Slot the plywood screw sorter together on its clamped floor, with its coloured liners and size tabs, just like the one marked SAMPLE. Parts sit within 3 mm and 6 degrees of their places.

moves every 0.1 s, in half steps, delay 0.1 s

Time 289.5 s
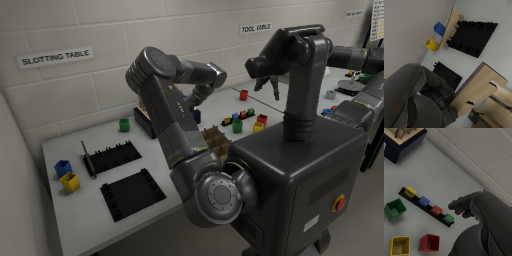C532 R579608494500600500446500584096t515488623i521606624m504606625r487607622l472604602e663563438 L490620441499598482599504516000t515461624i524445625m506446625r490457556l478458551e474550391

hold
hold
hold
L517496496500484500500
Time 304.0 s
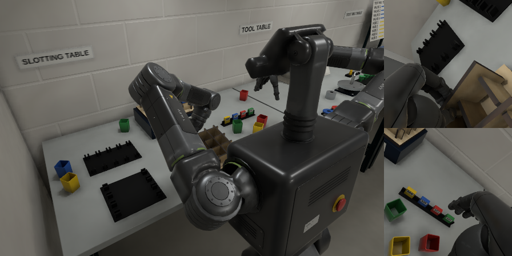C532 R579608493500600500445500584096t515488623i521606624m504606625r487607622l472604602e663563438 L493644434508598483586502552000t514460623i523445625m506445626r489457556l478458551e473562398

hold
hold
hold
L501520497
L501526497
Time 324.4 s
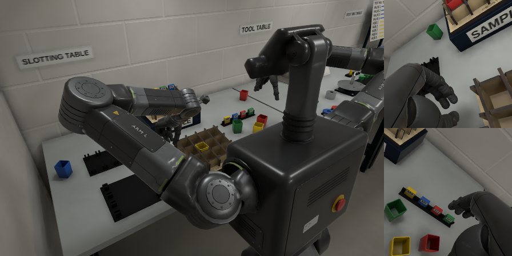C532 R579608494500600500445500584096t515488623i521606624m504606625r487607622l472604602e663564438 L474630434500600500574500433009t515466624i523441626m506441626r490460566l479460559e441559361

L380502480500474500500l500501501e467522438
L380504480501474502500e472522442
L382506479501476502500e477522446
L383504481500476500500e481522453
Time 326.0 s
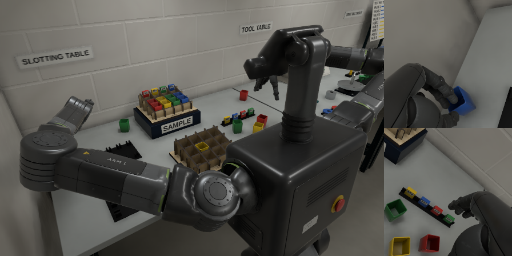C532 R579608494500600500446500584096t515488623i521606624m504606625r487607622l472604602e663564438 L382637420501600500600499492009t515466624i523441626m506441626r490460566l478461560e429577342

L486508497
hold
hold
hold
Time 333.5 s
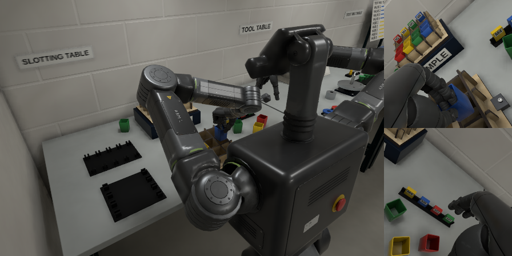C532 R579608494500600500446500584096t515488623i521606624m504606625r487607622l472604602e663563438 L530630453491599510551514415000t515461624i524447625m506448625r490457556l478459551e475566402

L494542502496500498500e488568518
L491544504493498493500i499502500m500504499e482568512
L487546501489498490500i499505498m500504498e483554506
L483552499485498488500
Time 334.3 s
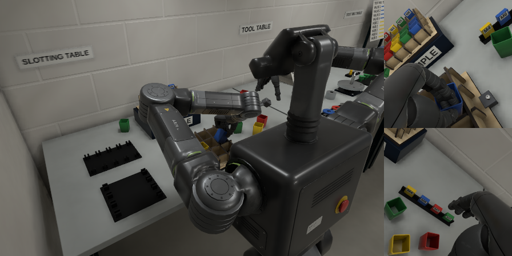C532 R580609494500600500446500584096t515488623i521606624m504606625r487607622l472604602e662563438 L533633454491599511548514413000t515462624i524448625m507448624r490457556l478459551e473576404

R498496497 Li499504499m499504498
hold
L493506500498498497500
L493504500
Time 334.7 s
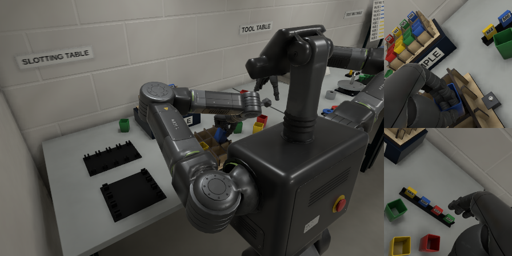C532 R579608493500600500445500584096t515488623i521606624m504606625r487607622l472604602e663563438 L532633454493599510549512414000t514462624i524449625m506449624r490457556l478459551e473576404

L494502499
hold
L497500499
hold
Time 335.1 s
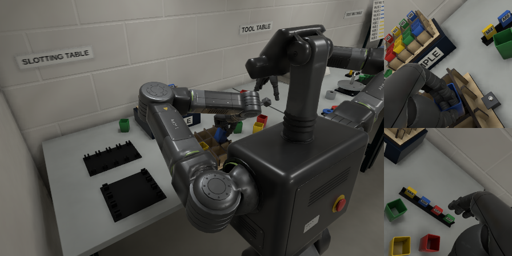C532 R579608493500600500445500584096t515488623i521606624m504606625r487607622l472604602e663563438 L532633454494599510549511414000t514462624i524448625m506449624r490457556l478459551e473576404

L499496498
L499482498
R499498498 L497470499
L494472499501496494500t501488496m500504498
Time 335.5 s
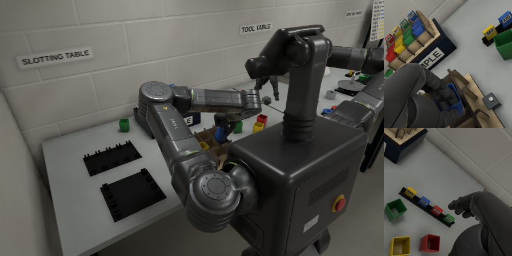C532 R579608494500600500445500584096t515488623i521606624m504606625r487607622l472604602e663563438 L532630454494599509550511414000t515462624i524448625m506449624r490457556l478459551e472575404

L492482495502492492500
L492488495503490491500
L492492495503490491500
L491494497502492489500
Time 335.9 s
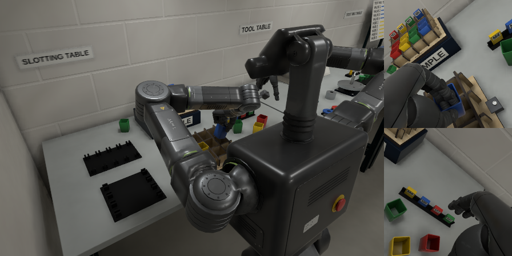C532 R579608494500600500445500584096t515488623i521606624m504606625r487607622l472604602e663563438 L531628454500599511555509417000t515462624i524448625m507448624r490457556l478459551e470575402

L491494497502492489500t501487495m499505498
L492494495503492491500
L494494494505492492500i498506498
L495496496
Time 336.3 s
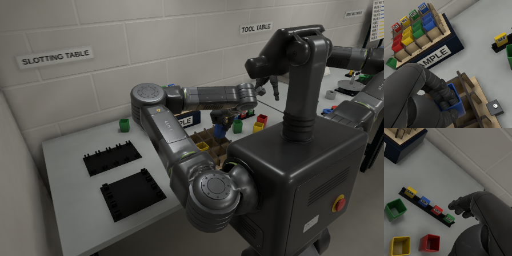C532 R579608494500600500445500584096t515488623i521606624m504606625r487607622l472604602e663563438 L530627453506599513560507421000t515462624i524448625m506449624r490457556l478459551e468576401

hold
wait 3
L501498497
L502498496
hold
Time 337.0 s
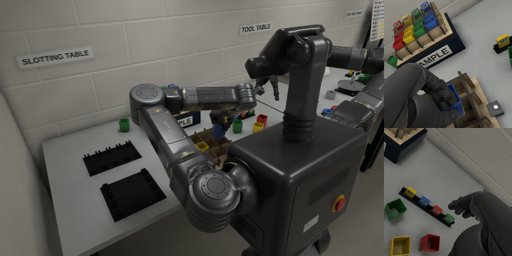C532 R579608494500600500446500584096t515488623i521606624m504606625r487607622l472604602e663563438 L530627453506599514561507421000t515462624i523448625m506449624r490457556l478459551e467576401

hold
Lt500487496i499507497
hold
hold
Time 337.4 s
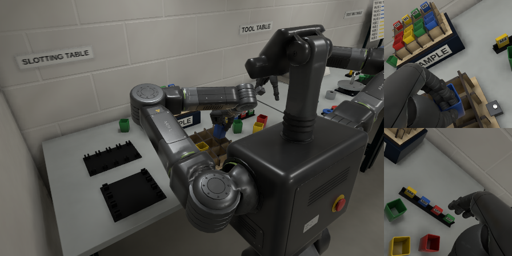C532 R579608494500600500445500584096t515488623i521606624m504606625r487607622l472604602e663563438 L530627453506599514561507421000t514462624i523448625m506449624r490457556l478459551e468576401

L499500498501502497500
L499500498501504494500
L498500497503504493500
L498500497503504493500e491500494
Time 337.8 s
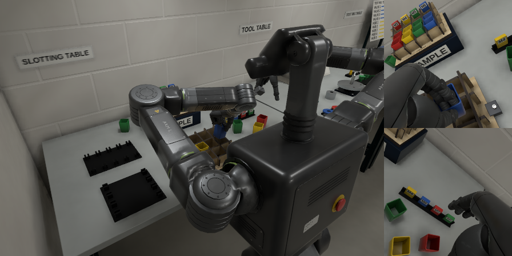C532 R579608494500600500445500584096t515488623i521606624m504606625r487607622l472604602e663563438 L530627453509599514560506420000t514462624i524448625m506449625r490457556l478459551e466577400

L498502497503506493500
L498502497501506494500
L498502497501506494500
L498502497503504493500
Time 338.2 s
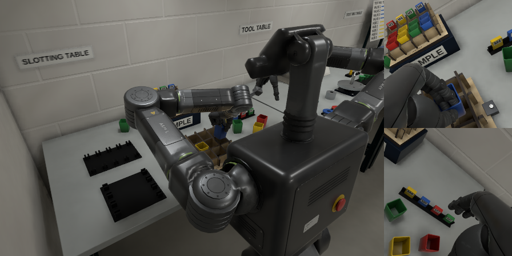C532 R579608494500600500445500584096t515488623i521606624m504606625r487607622l472604602e663563438 L530628453513598515557505418000t514462624i524448625m506449625r490457556l478459551e463578399

L498502497503504493500
L498502497503506493500
L497504499501506494500t499486495
L497506499501504494500
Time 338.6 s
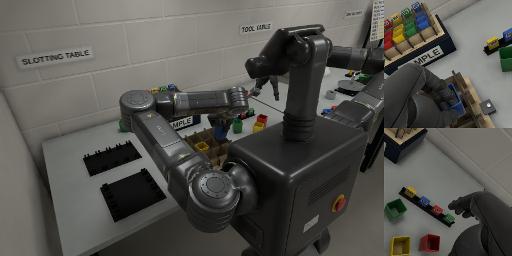C532 R579608494500600500445500584096t515488623i521606624m504606625r487607622l472604602e663563438 L530628453518597516554504416000t514462624i524448625m506449625r490457556l478459551e460580397

L499504498
hold
hold
L497512499
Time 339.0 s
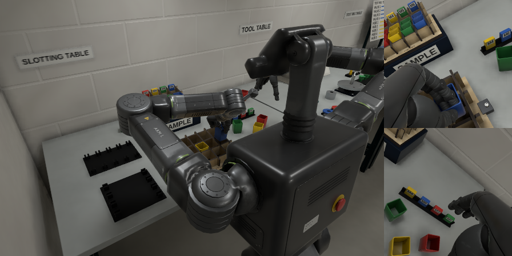C532 R579608494500600500445500584096t515488623i521606624m504606625r487607622l472604602e663563438 L530629453520597516553503415000t514462624i524448625m506449625r490457556l478459551e459581397

L497524499
L497520499
hold
hold
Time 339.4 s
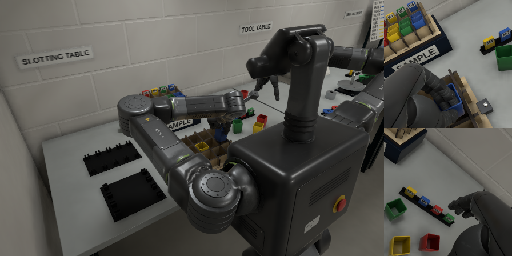C532 R580608493500600500446500584096t515488623i521606624m504606625r487607622l472604602e663563438 L531631453519597517553505415000t514462624i524449625m506449624r490457556l478459551e459582397

hold
hold
L494498499
L493484500
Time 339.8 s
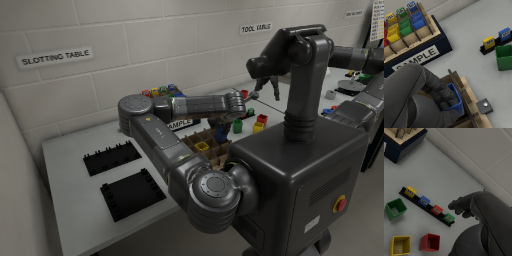C532 R579608493500600500445500584096t515488623i521606624m504606625r487607622l472604602e663563438 L530631453519597517553504415000t514462624i524449625m506449625r490457556l478459551e459582397

L494476499500496496500
L498472497501496494500
L500482496500496496500
hold
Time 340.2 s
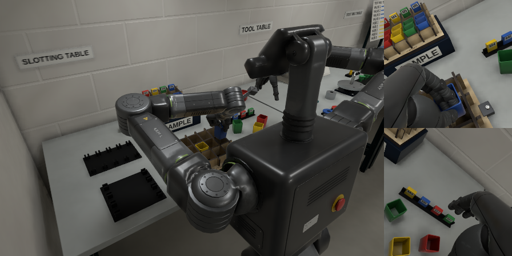C532 R579608494500600500445500584096t515488623i521606624m504606625r487607622l472604602e663563438 L530627453521596517555502417000t514462624i524449625m506449625r490457556l478459551e459581396

hold
hold
L501504497501504497500
L502512496500506496500
L501522497e497510499
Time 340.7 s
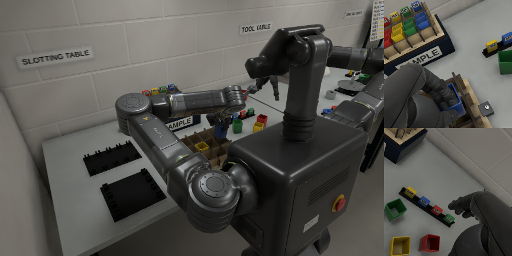C532 R579608494500600500446500584096t515488623i521606624m504606625r487607622l472604602e663563438 L530628453523596516554501416000t514462624i524449625m506449625r490457556l478459551e458582396

L499526498
L500516500
L499506498
hold
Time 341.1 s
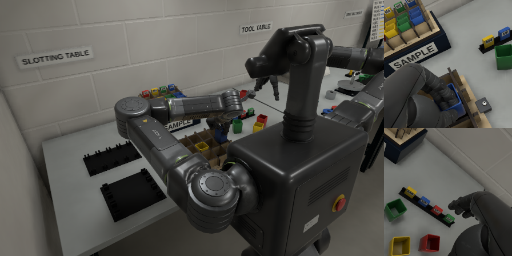C532 R579608494500600500445500584096t515488623i521606624m504606625r487607622l472604602e663563438 L530632454524596516553501415000t514462624i524449625m506449625r490457556l478459551e458584396

hold
hold
L499516498
L501532497
L501528497
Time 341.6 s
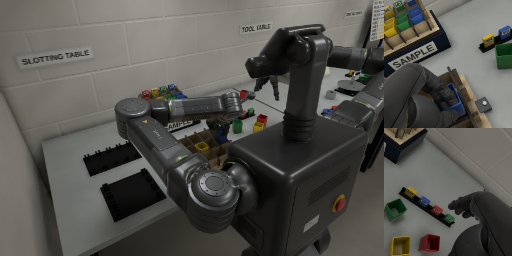C532 R579608494500600500445500584096t515488623i521606624m504606625r487607622l472604602e663563438 L530636453524596516553500415000t514462624i524449625m506449625r490457556l478459551e458586396

L501510497
hold
hold
hold
L499504498498500504500
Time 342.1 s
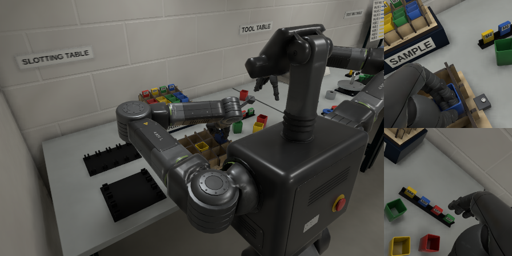C532 R579608494500600500445500584096t515488623i521606624m504606625r487607622l472604602e663563438 L530637453524596516553501415000t514462624i524449625m506449625r490457556l478459551e458587397

L501508497494500509500
L501510497493500512500
L501506497493500512500
L501506497493500512500
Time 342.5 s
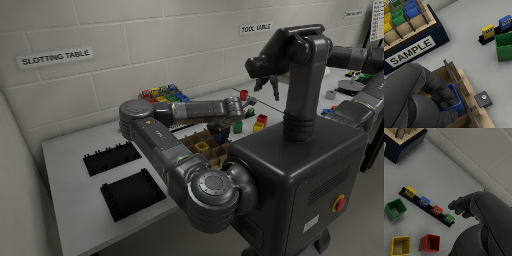C532 R579608494500600500446500584096t515488623i521606624m504606625r487607622l472604602e663563438 L530639453517598511553501415000t514462624i524449625m506448625r490457556l478459551e461586399

L499506498493500512500
L499504498495500508500
hold
L498498497
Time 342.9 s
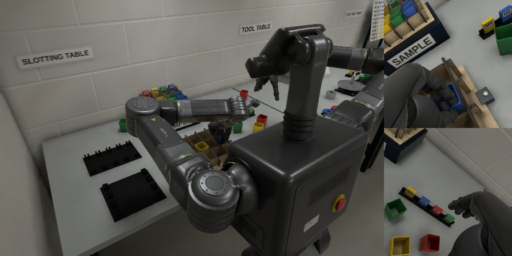C532 R579608494500600500446500584096t515488623i521606624m504606625r487607622l472604602e663563438 L530640453512599508553500415000t514462624i524449625m506448625r490457556l478459551e463585400

Lt501487495m500506496
hold
L499500498498500504500
L501504497495500508500
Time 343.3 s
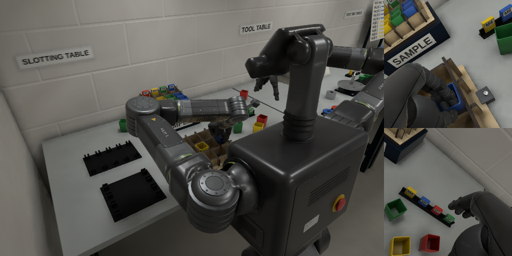C532 R579608494500600500445500584096t515488623i521606624m504606625r487607622l472604602e663563438 L530640453512599508553500415000t514462624i524449625m507448624r490457556l478459551e464585401

L501506497493500512500
L501506497493500512500e522488512
L501506497493500512500
L501506497493500512500
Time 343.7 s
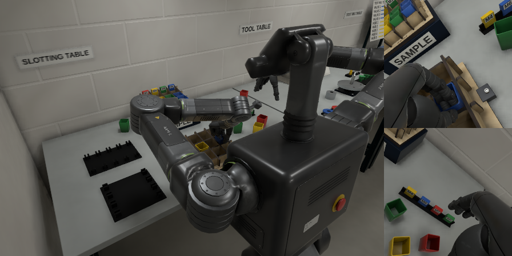C532 R579608494500600500446500584096t515488623i521606624m504606625r487607622l472604602e663563438 L530641453504600503553501415000t514462624i524449625m507448624r490457556l478459551e468583403

L500508496494500509500
hold
hold
hold
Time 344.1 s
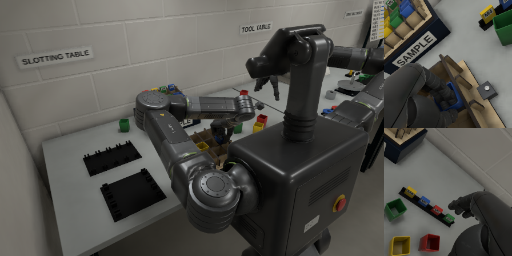C532 R579608494500600500446500584096t515488623i521606624m504606625r487607622l472604602e663563438 L530642453500600501553501415000t514461624i524448625m507448625r490457556l478459551e470582404

Lt500494498i499504498m499503498
Lt499500500i500501500m500501500
Lt500501500i500499500m500499500
Lt500502500i500498500m500499500
Lt500503500i500498499m500498499
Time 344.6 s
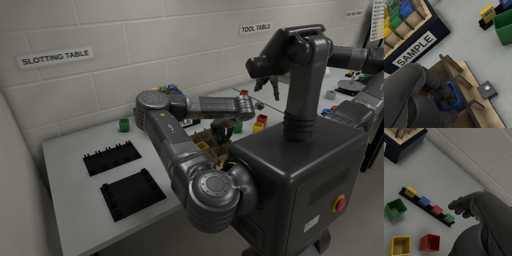C532 R579608494500600500445500584096t515488623i521606624m504606625r487607622l472604602e663563438 L530642453500600501553501415000t515462624i524446625m507446625r490457556l478459551e470582404

Lt499504500i500498499m500498499
Lt499505501i500498500m500498500
Lt499506501m500499500
L499494498
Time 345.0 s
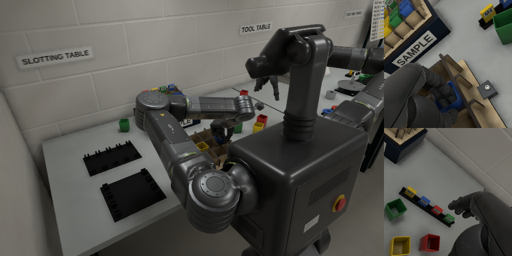C532 R579608494500600500445500584096t515488623i521606624m504606625r487607622l472604602e663563438 L530642453500600501553500415003t515462623i524444625m507444625r490457556l478459551e470582404

L499472498t499507502
L499442498
L499414498t500499500i500498500m500498500r500502503l500500503e500450488
L500402496t501497500r500502506l500501503
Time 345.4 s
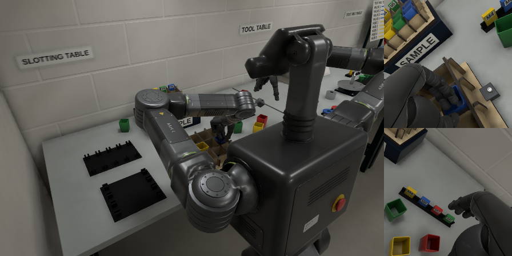C532 R579608494500600500445500584096t515488623i521606624m504606625r487607622l472604602e663563438 L530634453500600500553500415010t514469624i524443625m507443625r490457556l478459551e469577403

L500398496m500498501r500501504l501502506
L501410497r500500502l501501503
L499430498r500500502
L499458498m499500500l500500502
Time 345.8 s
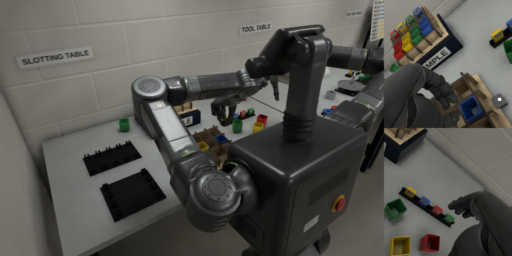C532 R579608494500600500445500584096t515488623i521606624m504606625r487607622l472604602e663563438 L530616453500600501553500415009t515466624i524441625m507441625r490459561l478460556e470568400

L499480498r500500502
Lr500500502
Lr500500502l501500502
Lr500500502
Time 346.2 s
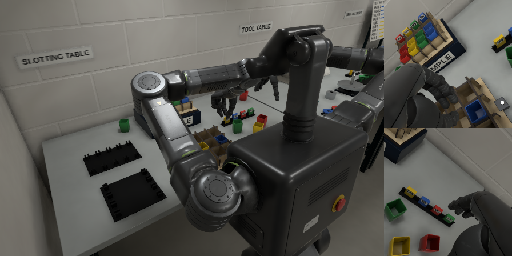C532 R579608494500600500445500584096t515488623i521606624m504606625r487607622l472604602e663563438 L530612453500600500553500415009t515465624i524441625m506441625r490459564l478461559e470567400

B500500498
Lr500501501 B500500491
B500500477
B500500460
B500501446
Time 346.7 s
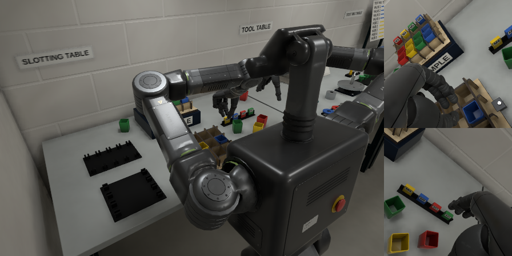C532 R585608493500600500449500586096t515488623i521606624m504606625r487607622l472604602e668563432 L534612454500600500549500413009t515465624i524441625m506441625r490460566l479461559e473567405

B499501436
B499501430
B500501428
B500501432
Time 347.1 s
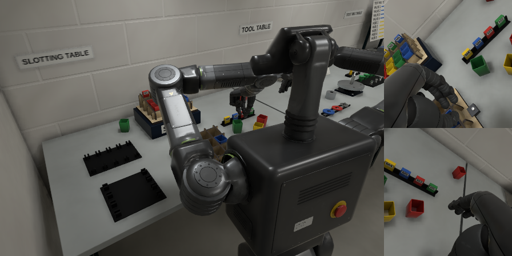C532 R614608484500600500469500595096t515488623i521606624m504606625r487607622l472604602e681563408 L557612457500600500529500404009t515465624i524441625m506441625r490460566l479461559e485567421

B500500440
B500500449
B500501464
B500501480
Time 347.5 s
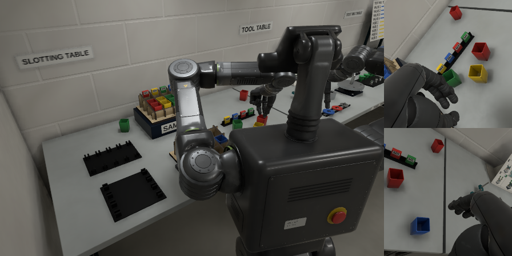C532 R632608475500600500483500598096t515488623i521606624m504606625r487607622l472604602e687564390 L571612456500600500516500401009t515465624i524441625m506441625r490460566l479461559e495567432

hold
hold
hold
L499498498
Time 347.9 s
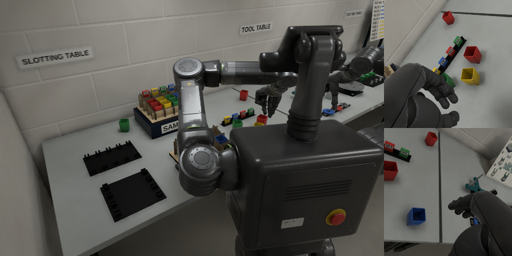C532 R634608473500600500485500599096t515488623i521606624m504606625r487607622l472604602e688563388 L572612456500600500514500401009t515465624i524441625m506441625r490460566l479461559e496567432

hold
hold
hold
L481484503500496500500e491476489
L460472509500490500500e472464482
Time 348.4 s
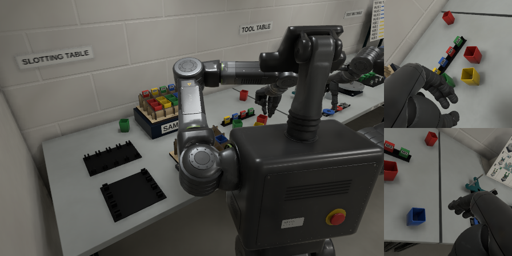C532 R634608473500600500485500599096t515488623i521606624m504606625r487607622l472604602e688564388 L572612456500600500514500401009t515465624i524441625m506441625r490460566l479461559e495566432

L428472518500484500500e448468479
L404484524500478500500
L385496529500474500500
L384502530500474500500
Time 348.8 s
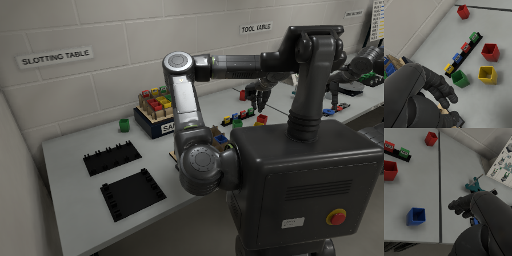C532 R634608473500600500485500599096t515488623i521606624m504606625r487607622l472604602e688563388 L557608460500600500526500403009t515465624i524441625m506441625r490460566l479461559e482563428

L383504533500472500500
L385506532500472500500e428510473
L385506529500472500500
L385504529501474502500
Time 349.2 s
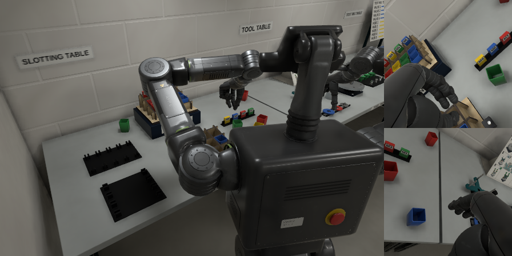C532 R634608473500600500485500599096t515488623i521606624m504606625r487607622l472604602e688563388 L531609468501600500546500411009t515465624i524441625m506441625r490460566l479461559e466565422

L385504529499474503500
L384504530500472500500
L384506530500472500500e449512466
L384506530500472500500
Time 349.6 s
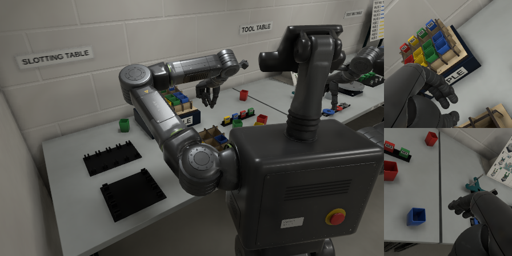C532 R634608473500600500485500599096t515488623i521606624m504606625r487607622l472604602e688564388 L510610473501600500561500420009t515465624i524441625m506441625r490460566l479461559e454569416

L385504529501472502500
L384506530501472502500
L382506531500472500500
L384506530500474500500e472512475
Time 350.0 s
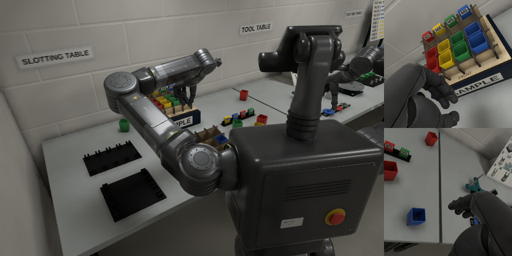C532 R634608473500600500485500599096t515488623i521606624m504606625r487607622l472604602e688564388 L487612480500600500575500434009t515465624i524441625m506441625r490460566l479461559e446573410

L385506529501474502500e481506481
L384504530501472502500e486504485
L384504530501472502500
L384504530501472502500
